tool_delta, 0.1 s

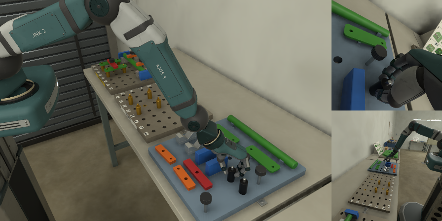R 167 616 586, 0 100 0, 99 0 -13, 15, tips 16 32 123, 24 63 125, 6 62 124. Base. Camera 1529, -3 54 84, 100 6 0

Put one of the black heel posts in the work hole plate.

R500500499500500500485t502523491i497487495m500489495
